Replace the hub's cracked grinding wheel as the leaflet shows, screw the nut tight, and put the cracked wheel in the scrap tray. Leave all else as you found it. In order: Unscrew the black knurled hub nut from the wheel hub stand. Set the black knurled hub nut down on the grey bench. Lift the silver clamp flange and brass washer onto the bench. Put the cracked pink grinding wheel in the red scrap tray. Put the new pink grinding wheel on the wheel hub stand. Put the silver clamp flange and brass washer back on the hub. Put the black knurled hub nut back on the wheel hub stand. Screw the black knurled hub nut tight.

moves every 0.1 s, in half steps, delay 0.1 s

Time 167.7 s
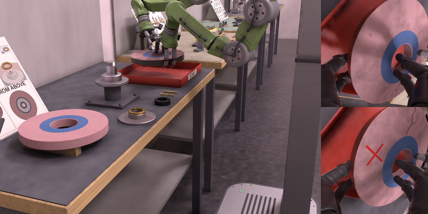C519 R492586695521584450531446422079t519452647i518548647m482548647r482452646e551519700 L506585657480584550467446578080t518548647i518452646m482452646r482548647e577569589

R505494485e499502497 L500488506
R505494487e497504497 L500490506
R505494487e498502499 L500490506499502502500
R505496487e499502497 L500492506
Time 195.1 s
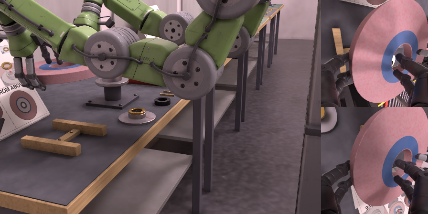C519 R441561527480584449469446422079t519452646i518548647m482548647r482452646e519538531 L425559490520584550530446579081t518548647i518452646m482452647r482548647e481537435

B500496500
B500495500
B500493500
Li500520499 B500492500
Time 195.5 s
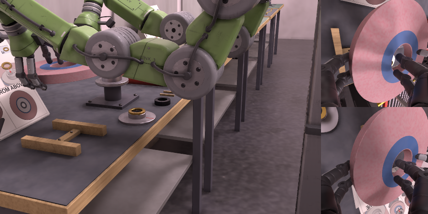C519 R442561529480584450469446422079t519452646i518548647m482548647r482452646e520538532 L425559491520584550530446579081t518548647i518452646m482452647r482548647e482537436

Rr500505500 B500491500
B500491500
B500490500
Rt499516499 B500490500
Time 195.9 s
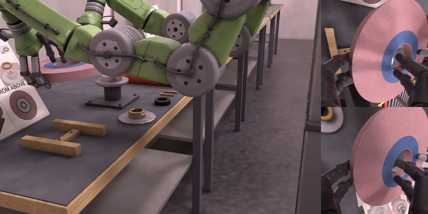C519 R444561533480584450469446422079t519452646i518548647m482548647r482452646e521538537 L427559495520584550530446579081t518548647i518452646m482452647r482548647e484537441

B500490500
B500490500
B500490500
B500491500
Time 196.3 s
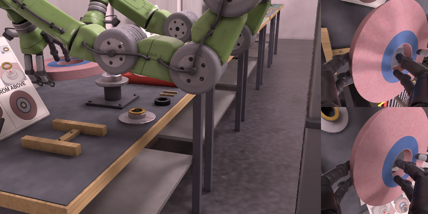C519 R445561537480584449469446422080t518452646i518548647m482548647r482452646e523538541 L429559499520584549530446579081t518548647i518452646m482452647r482548647e485537445

B500492500
Lm500509500 B500493500
Rt500516500r500505501 B500494500
B500496500
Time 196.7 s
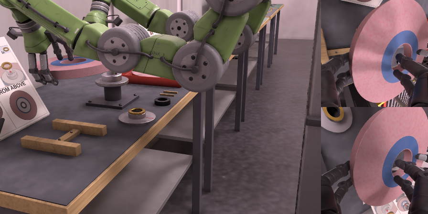C519 R446561540480584449469446422080t518452646i518548647m482548647r482452646e524538543 L430559502520584549530447579081t518548647i518452646m482452647r482548647e486537447

hold
Rr500506500 B500499500
Rt501517499
B500498500
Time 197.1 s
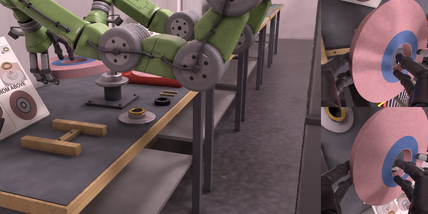C519 R447561541480584449469446422081t518451647i518548647m482548647r482451647e524538544 L430559503520584550530446579081t518548647i518452646m482452647r482548647e487537449

Rt500518499r500507499 B500496500
Li500521499 B500494500
B500493500
B500493500
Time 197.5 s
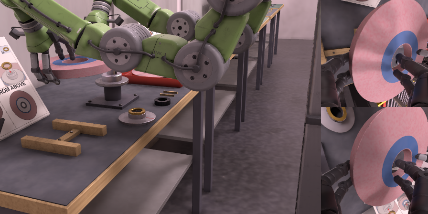C519 R447561543480584450469446422080t519452647i518548647m482548647r482452647e525538546 L431559505520584550530446579081t518548647i518452646m482452647r482548647e488537451

Rt500518498 B500492500
B500491500
B500490500
B500489500
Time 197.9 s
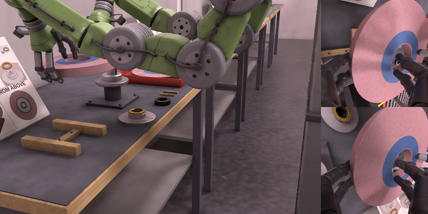C519 R449561546480584450469446422079t519453647i518548647m482548647r482452647e527538550 L432559508520584550530446579081t518548647i518451647m482452647r482548647e489537454

B500489500
Rt499516499 B500490500
B500491500
Rr500505500 B500491500
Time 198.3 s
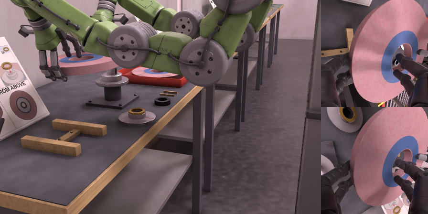C519 R450561550480584449469446422079t518453647i518548647m482548647r482453646e528538553 L434559513520585549530447579081t518548647i518451647m482452647r482548647e490537457

B500492500
B500493500
B500494500
B500496500
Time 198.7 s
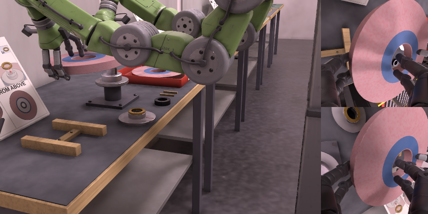C519 R452561554480584450469446422079t518453647i518548647m482548647r482452647e529538557 L435559516520584549530447579081t518548647i518451647m482452647r482548647e492537461

Li500522498 B500498500
hold
Rt500515499r500504500 B500499500
B500498500
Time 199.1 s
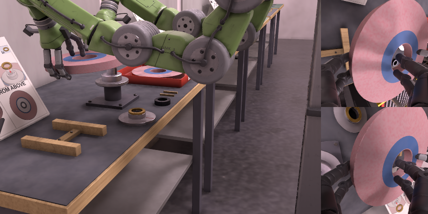C519 R452561554480584449469446422079t518453647i518548647m482548647r482452647e530538558 L435559516520585549530447579081t518548647i518452646m482452647r482548647e492537462

B500496500
Li500522498 B500494500
B500493500
B500492500
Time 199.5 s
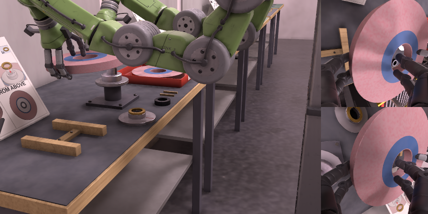C519 R452561555480584450469446422080t518452646i518548647m482548647r482452647e530538559 L436559518520584550530446579080t518548647i518452646m482452647r482548647e492537463

B500492500
B500491500
B500490500
B500490500
